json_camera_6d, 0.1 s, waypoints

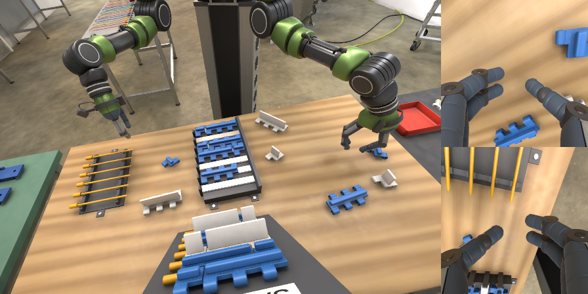R -320 -57 680, 6 58 82, -46 -71 53, 27, tips 0 -22 145, 12 21 146, -12 21 146. L 416 -4 620, 1 61 79, 89 36 -29, 26, tips 0 22 145, 12 -21 147, -12 -21 147. Base. Camera 576, -10 -63 -77
{"right": {"position": [-0.320, -0.057, 0.680], "rotation": [-0.888, 0.404, -0.222, -0.457, -0.711, 0.534], "gripper": 0.027, "thumb": [0.000, -0.022, 0.145], "index": [0.012, 0.021, 0.146], "middle": [-0.012, 0.021, 0.146]}, "left": {"position": [0.416, -0.004, 0.620], "rotation": [0.462, -0.705, 0.538, 0.887, 0.361, -0.289], "gripper": 0.026, "thumb": [0.000, 0.022, 0.145], "index": [0.012, -0.021, 0.147], "middle": [-0.012, -0.021, 0.147]}, "base": [0.000, 0.000, 0.000]}

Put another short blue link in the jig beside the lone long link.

{"right": {"position": [-0.320, -0.056, 0.680], "rotation": [-0.886, 0.406, -0.223, -0.460, -0.710, 0.533], "gripper": 0.026, "thumb": [0.000, -0.022, 0.145], "index": [0.012, 0.022, 0.147], "middle": [-0.012, 0.022, 0.147]}, "left": {"position": [0.486, -0.016, 0.621], "rotation": [0.317, -0.751, 0.579, 0.948, 0.242, -0.205], "gripper": 0.025, "thumb": [0.000, 0.021, 0.145], "index": [0.012, -0.021, 0.147], "middle": [-0.012, -0.021, 0.147]}, "base": [0.000, 0.000, -0.001]}
